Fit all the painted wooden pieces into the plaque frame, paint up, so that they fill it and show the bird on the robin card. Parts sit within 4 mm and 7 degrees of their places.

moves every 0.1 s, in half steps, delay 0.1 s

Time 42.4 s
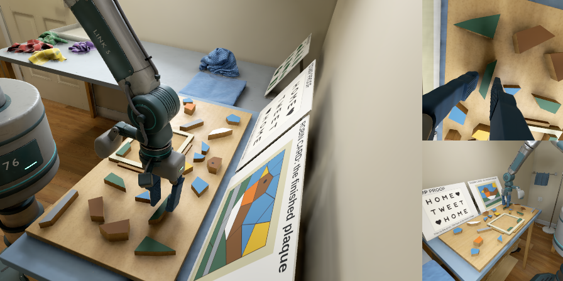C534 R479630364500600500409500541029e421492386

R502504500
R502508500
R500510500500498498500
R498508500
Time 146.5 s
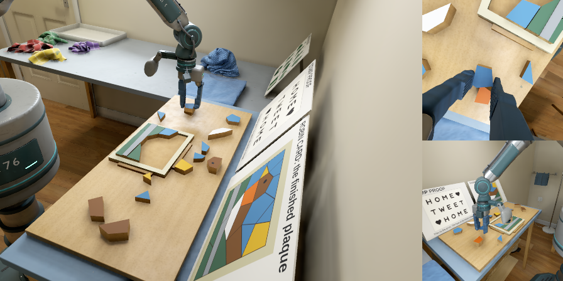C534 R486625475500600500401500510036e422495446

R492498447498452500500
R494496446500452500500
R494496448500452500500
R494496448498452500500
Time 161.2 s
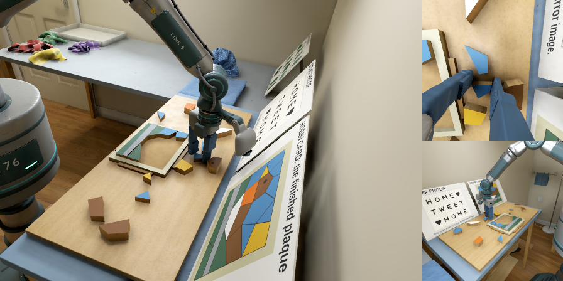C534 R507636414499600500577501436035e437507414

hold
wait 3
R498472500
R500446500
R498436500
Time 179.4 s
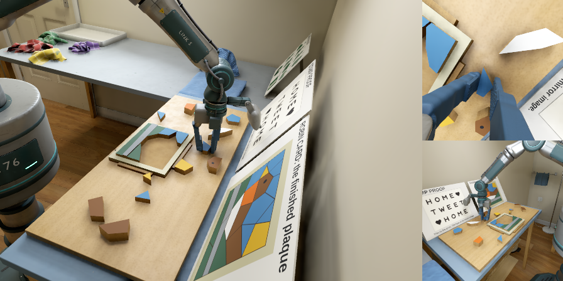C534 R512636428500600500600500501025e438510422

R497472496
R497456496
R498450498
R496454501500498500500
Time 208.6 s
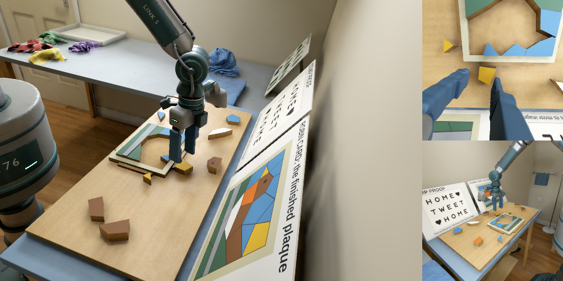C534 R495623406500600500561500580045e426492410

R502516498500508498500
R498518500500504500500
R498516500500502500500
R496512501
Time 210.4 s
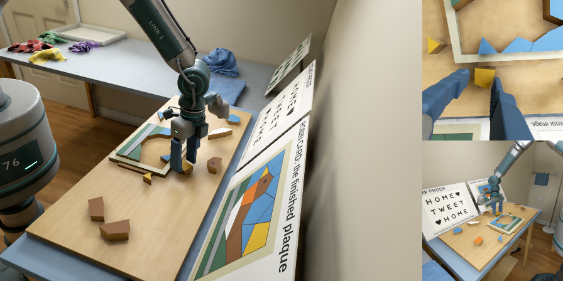C534 R496631406500600500563500578045e430497410

R498508498
R498508498
R498508498
R496508499
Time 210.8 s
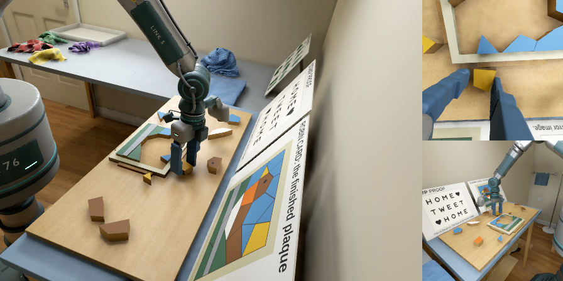C534 R496634405500600500563500578045e432499409

R496506501
hold
R498498500
R498496498500500498489
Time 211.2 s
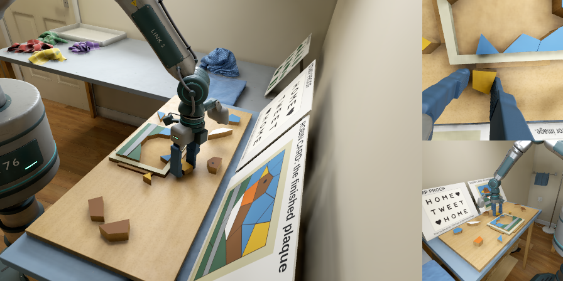C534 R496636405500600500563500578045e432500409

hold
hold
hold
hold
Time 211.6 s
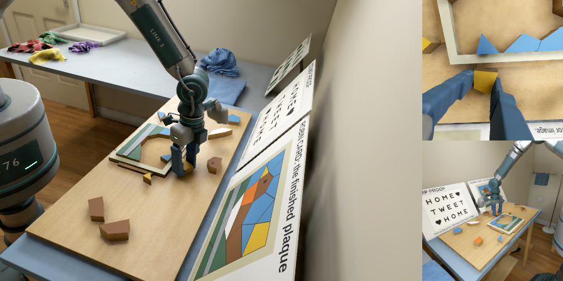C534 R496636405501600500563500578037e432500409

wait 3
R498490500
R498482500
R496472501
R496466501
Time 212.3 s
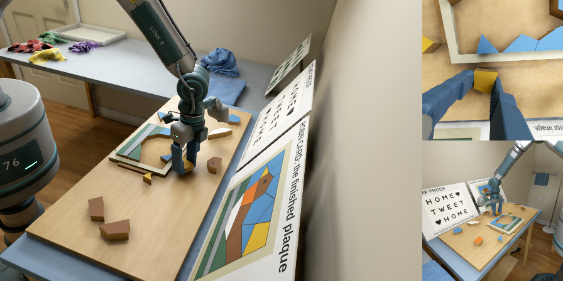C534 R496633405501600500563500578037e431498409

R496462503
R496462503500498502500
R494468501500494502500
R494476499500492500500
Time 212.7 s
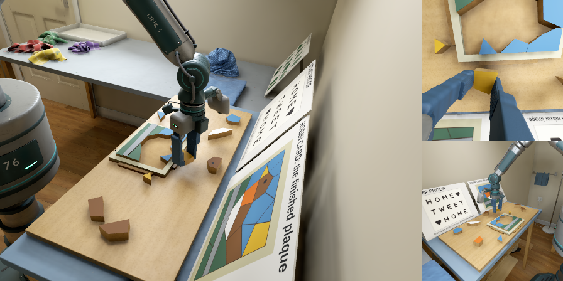C534 R496626406500600500562500579037e428494410

R490486500500488500500
R488492500500482500500
R484496500500476500500
R482498501500470500500
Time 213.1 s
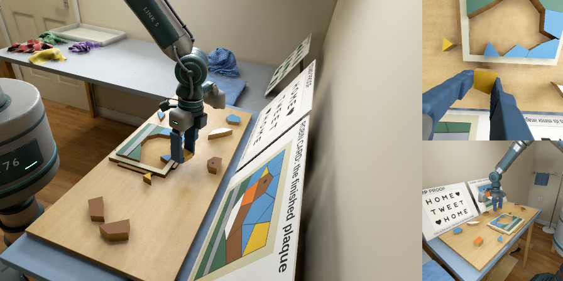C534 R494624406500600500551500586037e426492410

R480498499500466500500
R477498497500464500500
R477496497500464500500
R478498499500464500500
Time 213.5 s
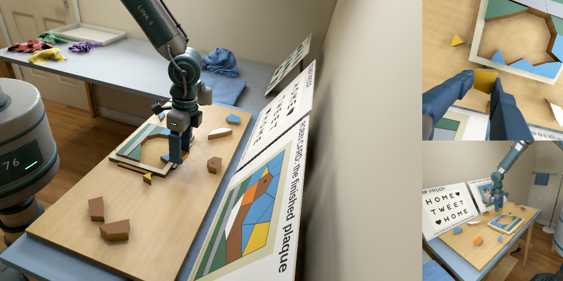C534 R489624406500600500528500596037e424490410

R478496499500462500500
R476496500500462502500
R476496502500464500500
R476498502500464500500
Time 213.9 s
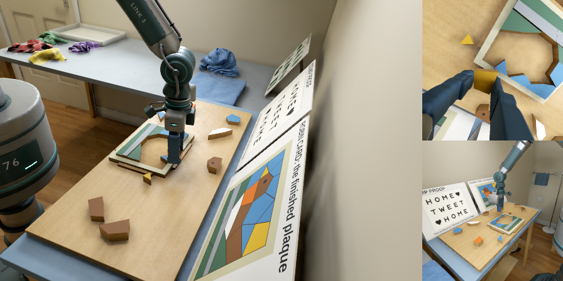C534 R485624406500600500500500600037e422488410

R478496501500462500500
R478498499500462502500
R477498497500464500500
R477498495500464500500
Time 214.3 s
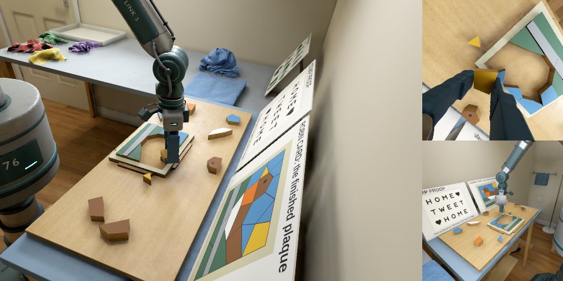C534 R481625406500600500473500596037e421486410

R477494497500462500500
R478496499500462500500
R480498501500462500500
R480500501500464500500
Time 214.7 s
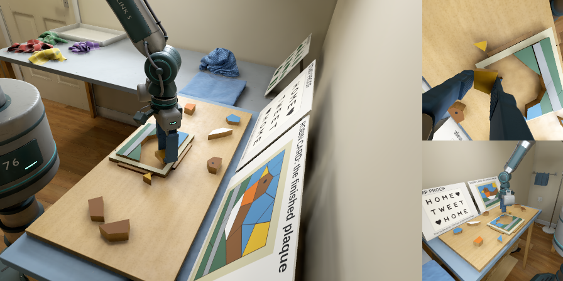C534 R477624406500600500447500585037e419484410

R478498501500464500500
R478498501500464500500
R478498501500466502500
R480498501500468500500
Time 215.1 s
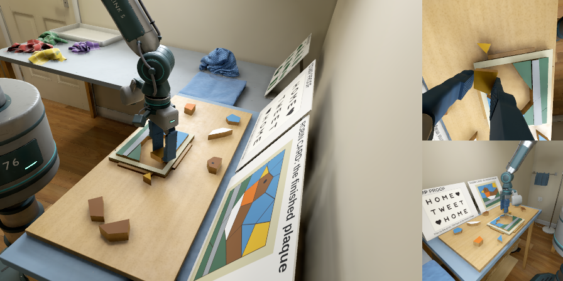C534 R473625406500600500429500570037e417483410

R484500500500474500500
R486502500500478500500
R490508500500484500500
R492512499500490500500
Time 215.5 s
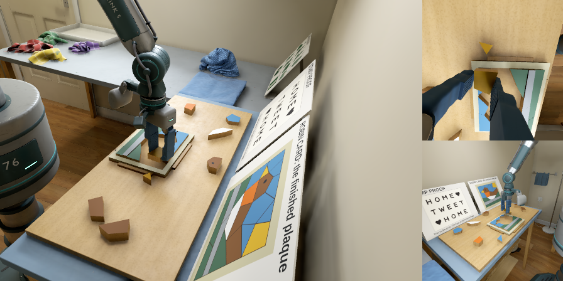C534 R471626406500600500416500555037e417482410

R494514499
R496512501500498500500
R496510501
R496504499
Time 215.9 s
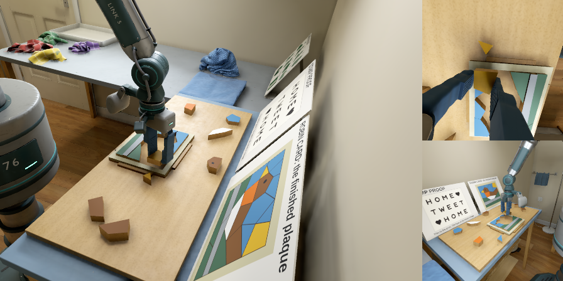C534 R470629406500600500415500553037e418484410

R496500499
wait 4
R498498498
R498500500500498500500
R498502500
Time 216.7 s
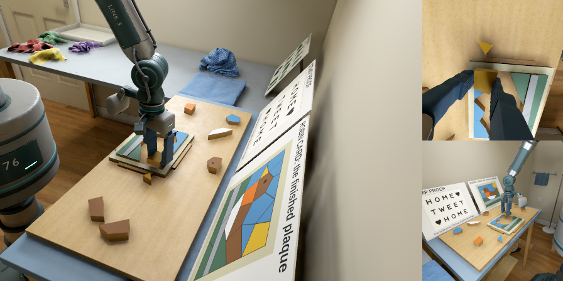C534 R470629406500600500415500553037e419484410

R498504502
R498506500
R498504500
R500502502
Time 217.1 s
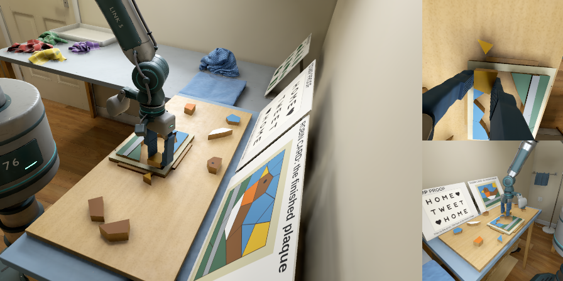C534 R470631406500600500415500552037e420485410

hold
R499498504
R499498504
hold
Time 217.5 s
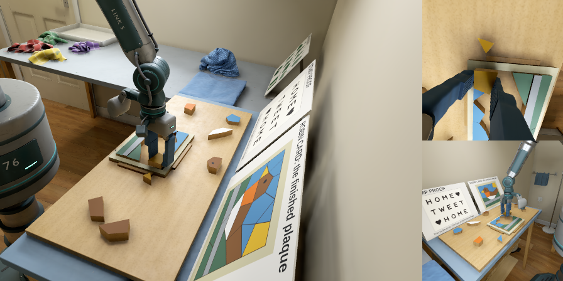C534 R470631407500600500415500552037e420486410

R500498502
hold
hold
hold
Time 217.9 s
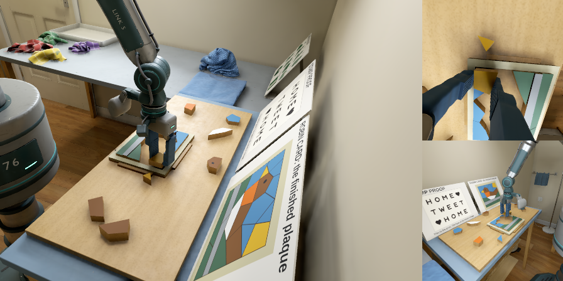C534 R471631408500600500415500552037e421486410

hold
R498498498500500498500
R496500499
R496502501
R498504500
R500504500
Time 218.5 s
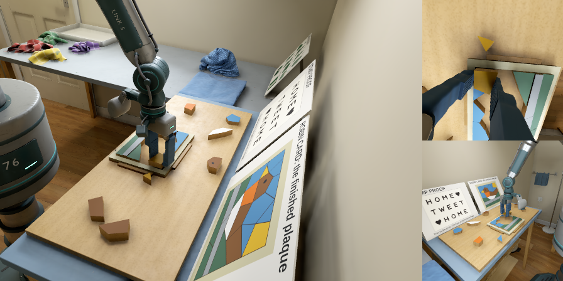C534 R471632408501600500415501552037e421486410

R498502498
R498502498
R498500498
R500498498
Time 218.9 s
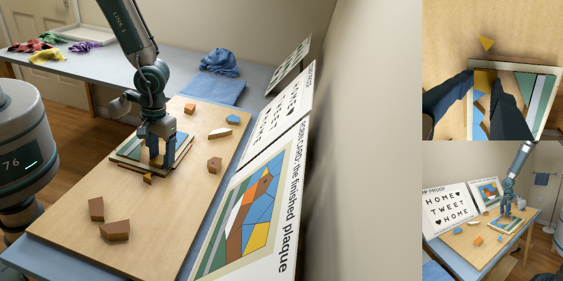C534 R471633407500600500415500552037e421487410

hold
R500498498
R500498498
hold
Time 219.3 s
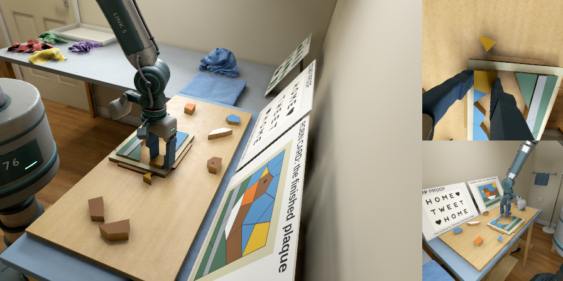C534 R471633407501600500415500552037e422487410

hold
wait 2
R498496500500500500505
hold
hold
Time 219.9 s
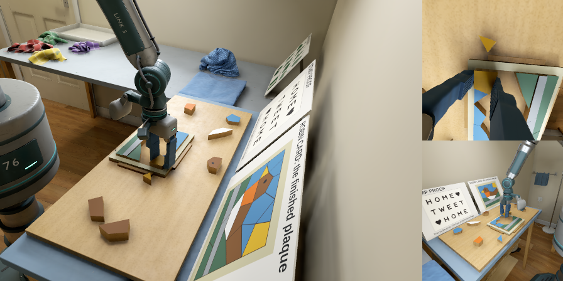C534 R471633407500600500415500552042e422487410

R498498498
hold
R496498499
R496496499
R496492501
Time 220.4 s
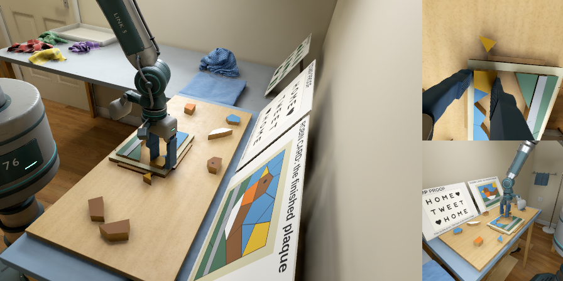C534 R471633407500600500415500552042e422487410

R496486501
R496480501
R496476501
R496476501
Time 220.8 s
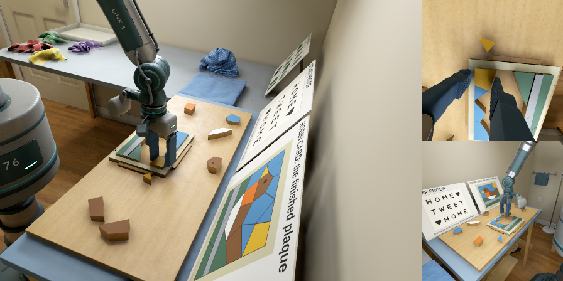C534 R471630407500600500415500552042e420485410

R496482501
R498488500
hold
hold
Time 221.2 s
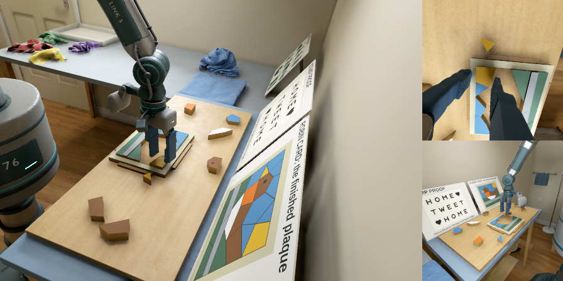C534 R471628407500600500415500552042e418484410

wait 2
R496492499
R496486499500500500493
R497480505500498498500
R498478512500494498500
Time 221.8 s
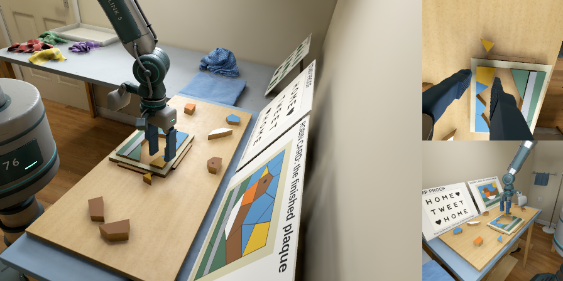C534 R471626408501600500414501552041e417482411

R495480531500488500500
R491484548500480500500
R488492571500472500500
R489496587500466500500
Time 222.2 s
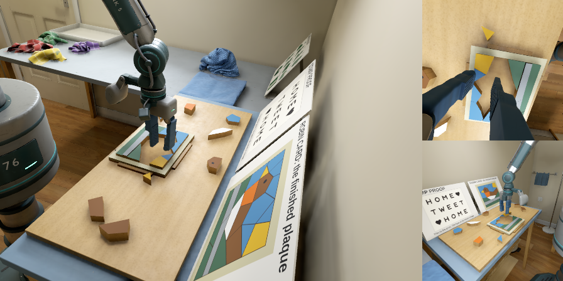C534 R470623417501600500408501539035e414480416

R488498597500462502500
R489498599500462502500
R484500597500462500500
R480500594502462500500
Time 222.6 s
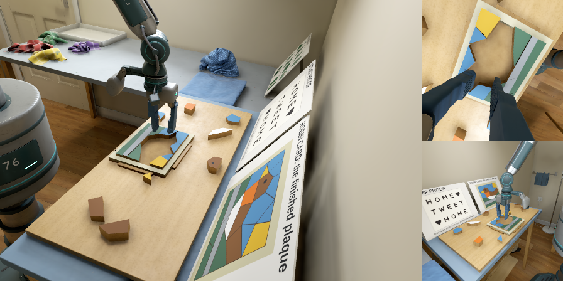C534 R468623438500600499401501513035e414481428

R479498592502464500500
R485496591502464500500
R488500593502462500500
R488506593502464502500
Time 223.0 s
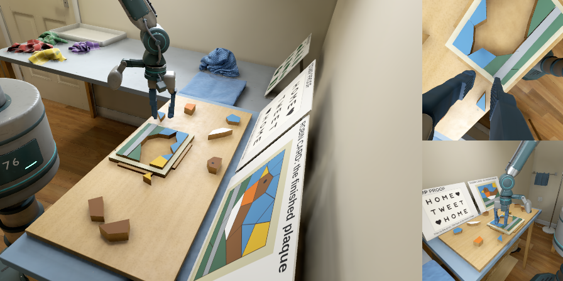C534 R465623457501600499401501485035e412482438

R488510583502470502500
R490514566502476500500
R490520540502484500500
R493522519502490500500
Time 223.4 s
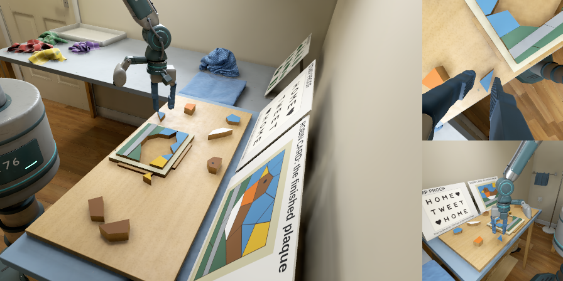C534 R463627472500600500405500467035e412485446

R495516505
R496508503
R494502501
R494500501
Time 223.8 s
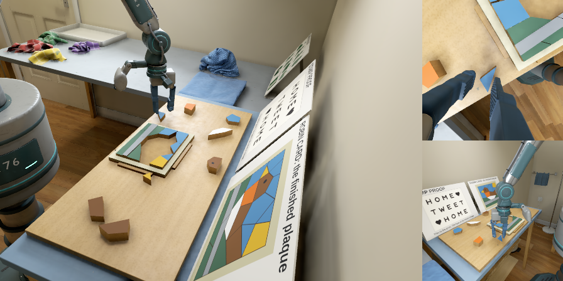C534 R462630473500600500406500466035e414487448

R496498501
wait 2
R498498500
R498502500
R496506501
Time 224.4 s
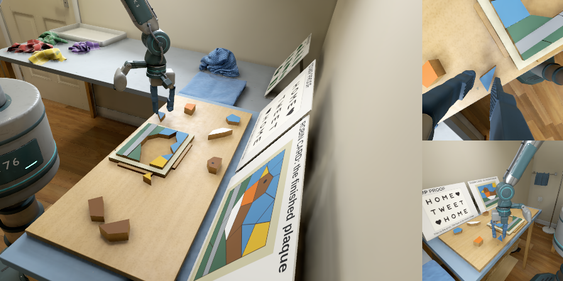C534 R462630473500600500406500466035e414487448

R496508501
R496508501
R498508500
R498508500
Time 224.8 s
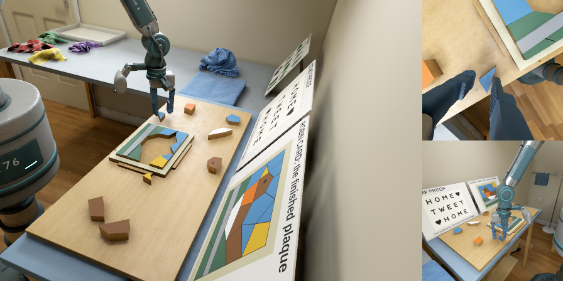C534 R462633473500600500406500466035e415489449

R498508500
R498508500
R498508500
R496506499
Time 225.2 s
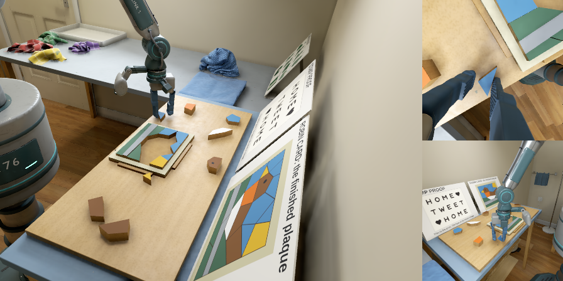C534 R462635473500600500406500466035e416490449

R496504499
hold
hold
R498496500500500500488
hold
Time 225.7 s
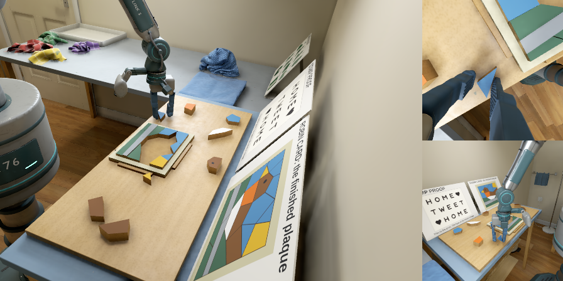C534 R462636473500600500406500466035e417491450

R498498500
hold
hold
hold
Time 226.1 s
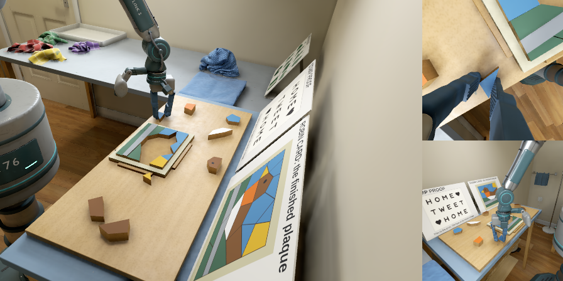C534 R462636473500600500406500466025e417491450

R498498498500500498497
hold
hold
R498490500
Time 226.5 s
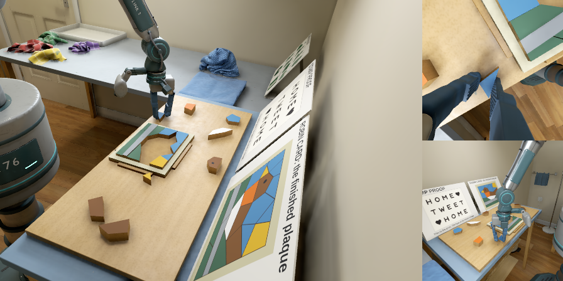C534 R462636473501600500406501466025e416491450

R496482501
R496472501
R494466499
R495462493500502500500
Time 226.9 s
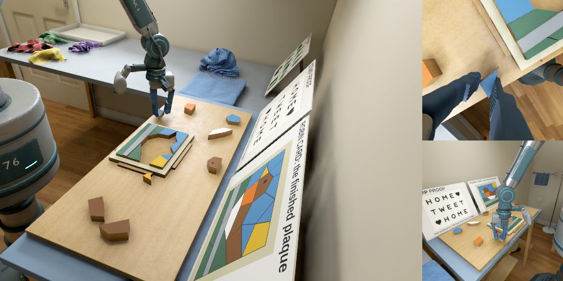C534 R462632473501600500406501466025e415489449

R498462484
R499472468498506502500
R501480451498508502500
R504488431500510500500
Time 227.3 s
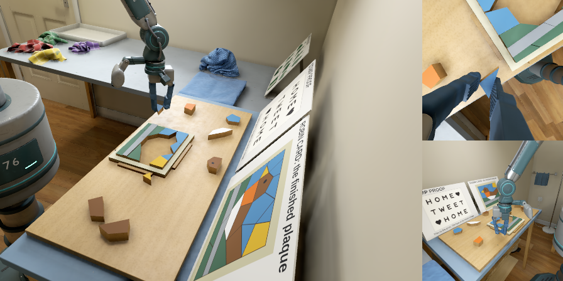C534 R462626467500600500405500470025e412484444

R506490416500512498500
R505496410500514500500
R505498412500514500500
R505498410500516500500
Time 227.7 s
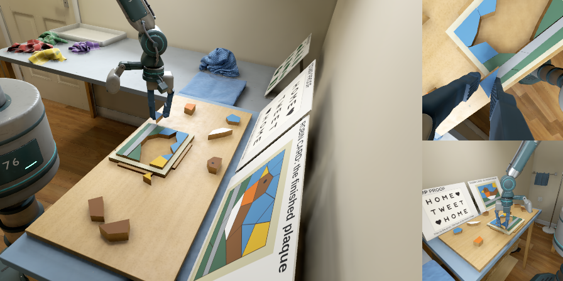C534 R464625449500600501402500479025e413481434

R505498410498516498500
R504498408498514500500
R504496408498514500500
R504498406498514500500
